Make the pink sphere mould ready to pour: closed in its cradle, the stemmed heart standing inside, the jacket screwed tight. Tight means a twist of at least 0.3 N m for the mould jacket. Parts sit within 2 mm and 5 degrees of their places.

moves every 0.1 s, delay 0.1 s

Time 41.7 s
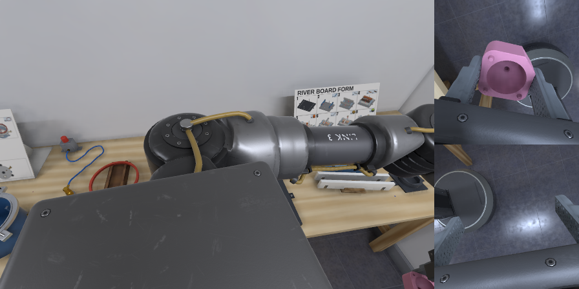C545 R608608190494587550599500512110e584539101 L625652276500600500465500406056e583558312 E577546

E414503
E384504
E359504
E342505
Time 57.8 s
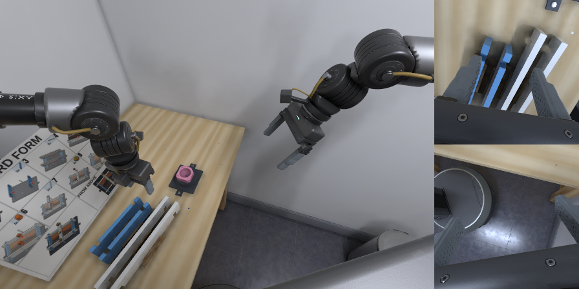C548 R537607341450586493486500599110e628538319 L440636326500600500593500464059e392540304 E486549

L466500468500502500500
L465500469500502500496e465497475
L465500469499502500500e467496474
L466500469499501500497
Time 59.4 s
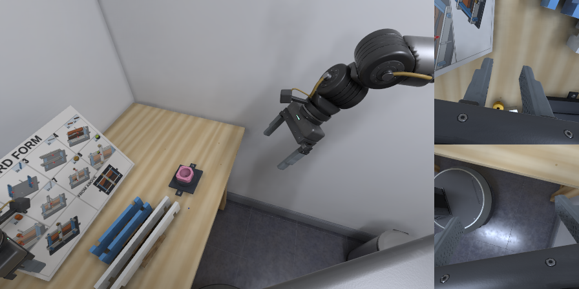C548 R537606341450586493486500599110e628538320 L390635276500600500590500457033e345542249 E486549

L470499462500502500500
L471500462
L471500463
L470501464499501501500
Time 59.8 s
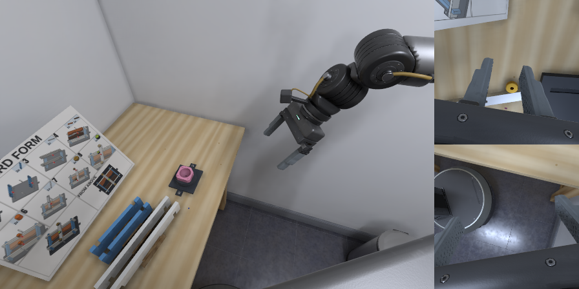C548 R537607341450586493486500599110e628538320 L379635262501600501589500455033e340547223 E486549

L472501463
L474501463500502501500e511512440
L475500461e515506440
L475500461e517498446
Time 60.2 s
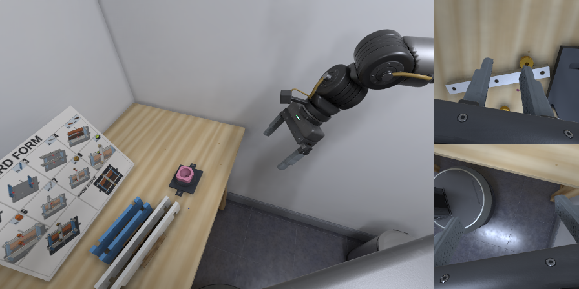C548 R537607341450587493486500599110e628539319 L368636248500600501589500454033e343554198 E486549

L476500460499501500500e518493451
L476500461499502500500e521488453
Re499499500 L475500459500502500500e523482455
L474501457500502501500e524477459
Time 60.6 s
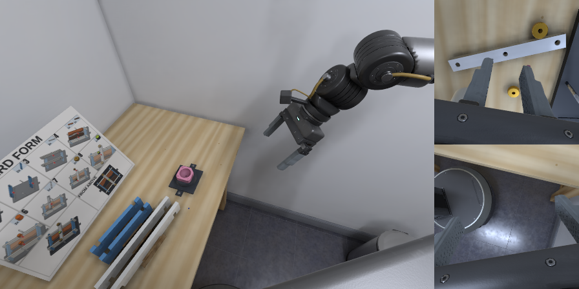C548 R537607341450587493486500599110e627539320 L359636233501600500588499452033e350552178 E486549

L475500457e524475463
L477499458500502501500e523472470
L479499460e522478474
L479499461500502500500e521485476
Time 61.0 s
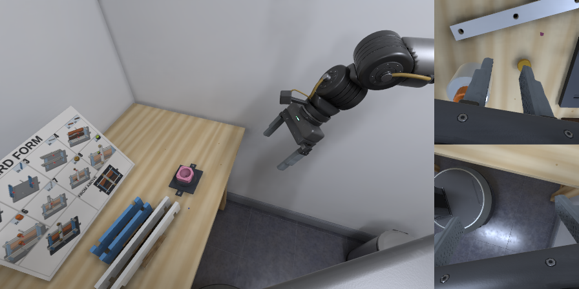C548 R537607341450587493486500599110e627538320 L350635217500600500586500450033e359542164 E486549

L479500462
L478500461500501500500
L477500460500501500500
L474499459500502501500
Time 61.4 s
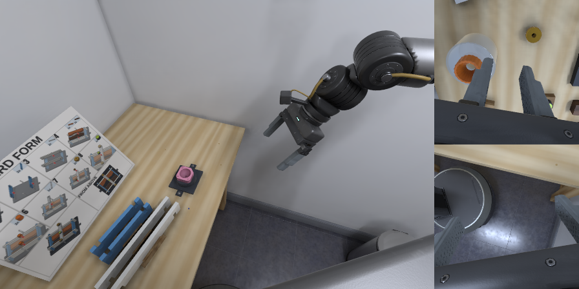C548 R537607341450587493486500599110e627538320 L342636202500600500586500448033e367538156 E486549

L474500460
L473502461e507500494
L472502461500501500500e504503496
L471502461
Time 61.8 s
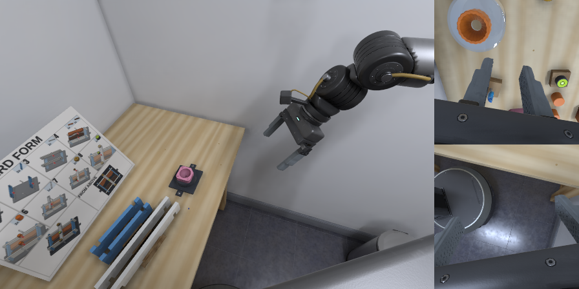C548 R537607341450586493486500599110e627538320 L332636187500600500585500447033e371536151 E486549

L472501463500502500500
L475502465
L477510468499502501500
L479519471
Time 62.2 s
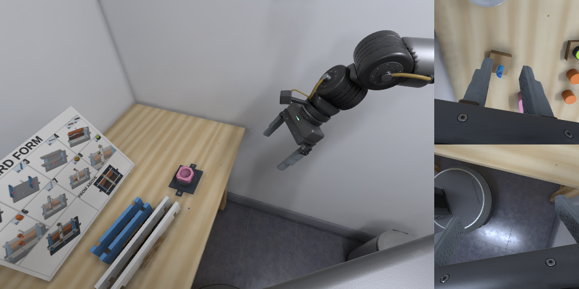C548 R537607341450587493486500599110e628538320 L322637173500600501583500445033e371536152 E486549

L483524478
L487521485500501500500
L494513492
L498505497
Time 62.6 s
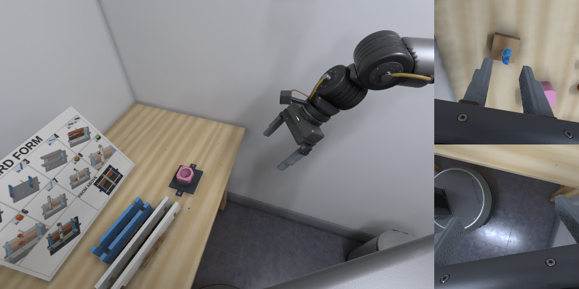C548 R537607341450587493486500599110e628538320 L316645165500600500583500444033e367541155 E486549

hold
hold
hold
L499503500
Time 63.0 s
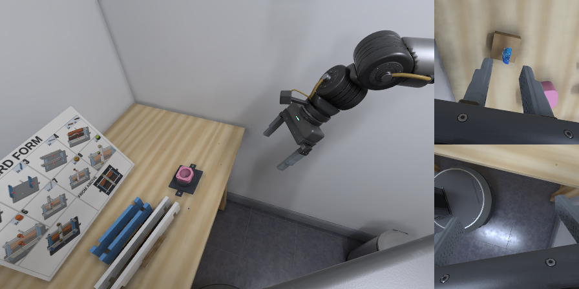C548 R537607341450587493486500599110e627538320 L315645164500600500582500443033e366542155 E486549

L499505499500500500497
L499509499
L500511499
L499513500500499501500
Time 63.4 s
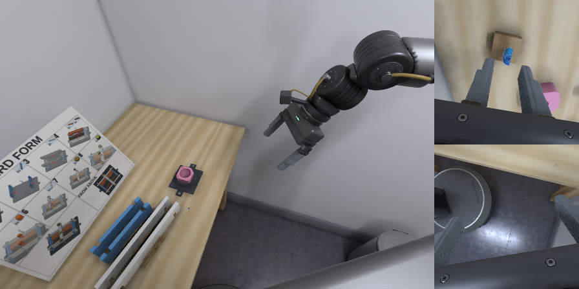C548 R537607341450587493486500599110e627538320 L315648164500600500582500443030e366543156 E486549

L499513500
L499513500
L500513500500500500496
L500513500
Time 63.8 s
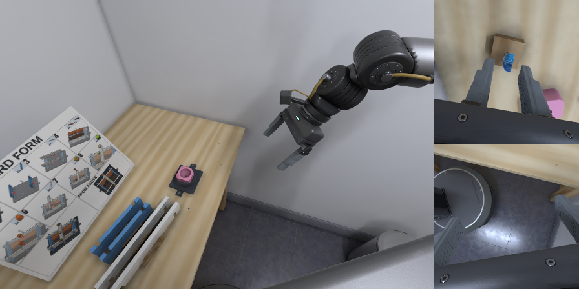C548 R537607341450587493486500599110e627538320 L315653164499600500583501444026e365546156 E486549

L500513501
L500513500
L500512500
L500510500
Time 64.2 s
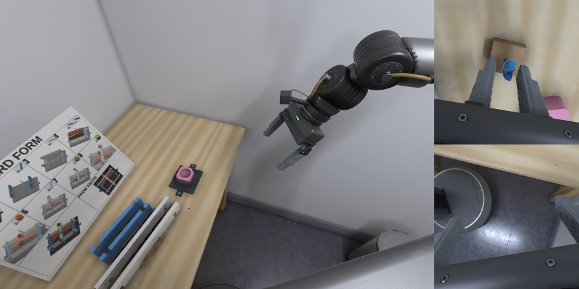C548 R537607341450587493486500599110e627538320 L315658164499600500583501444026e364549157 E486549

L500508500499500500497
hold
hold
hold
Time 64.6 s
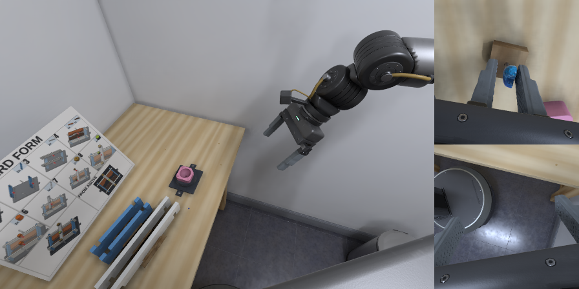C548 R537607341450587493486500599110e627538320 L315660164499600499583500444023e363551158 E486549

hold
L501500499
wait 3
L500500500500500500497
hold
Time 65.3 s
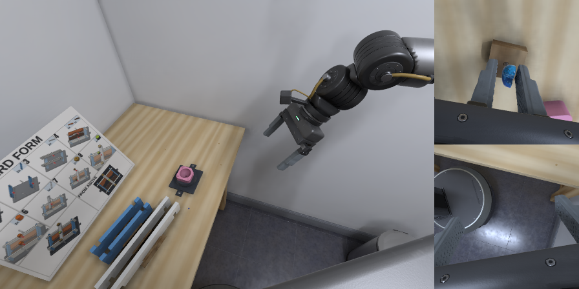C548 R537607341450587493486500599110e627538320 L315661164499600499583500444023e363551158 E486549

L499500501
L499500501500500500495
hold
hold
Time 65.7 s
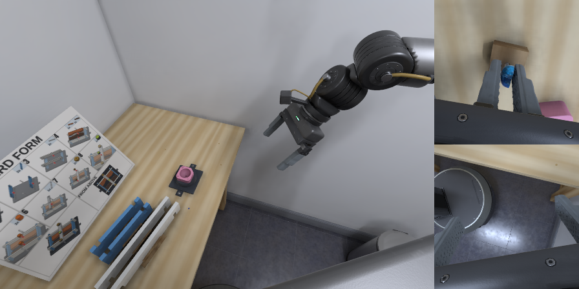C548 R537607341450587493486500599110e627538320 L315661164499600499583500444015e363551158 E486549

L500500500500500500485
hold
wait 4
L500498500
L501497500
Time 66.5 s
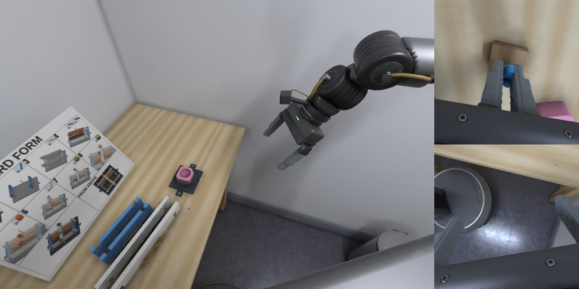C548 R537607341450587493486500599110e627538320 L315661164500600499583500444010e363551159 E486549

L501495500
L501495499
L500494500
L501494500
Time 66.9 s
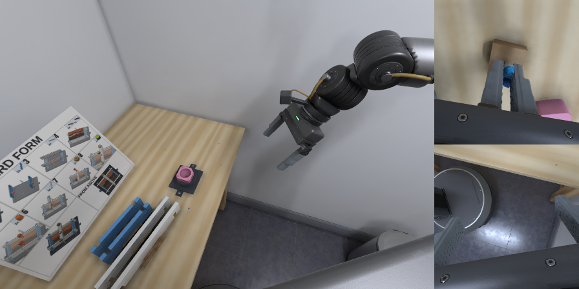C548 R537607341450587493486500599110e627538320 L315659164499600499583500444010e363550158 E486549

L501494501
L501495500
L500495500
L499494500
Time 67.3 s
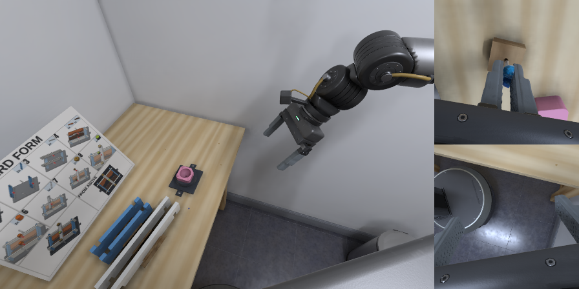C548 R537607341450587493486500599110e627538320 L315657164500600499583500444010e364549157 E486549

L499494500e502500497
L499495500
L500495500
L501495500
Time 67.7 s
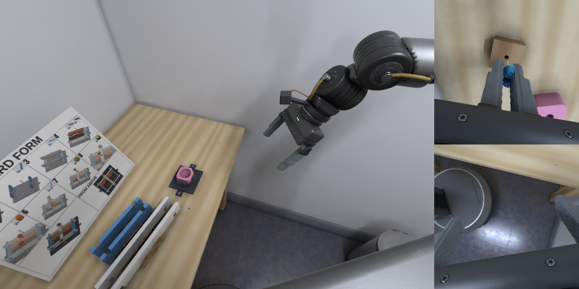C548 R537607341450587493486500599110e627538320 L315655164499600499583500444010e365549157 E486549

L501495500
hold
L500498500
hold
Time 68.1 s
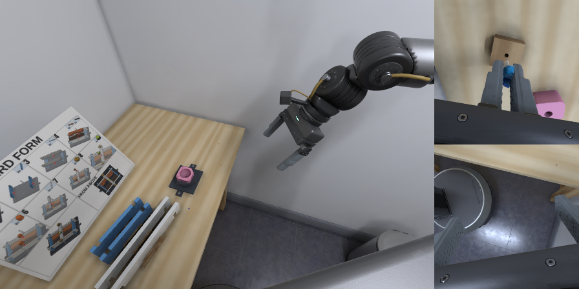C548 R537607341450587493486500599110e627538320 L315654164499600499583500444010e365548156 E486549

hold
hold
L503490502
L507481504501500500500
L513471508
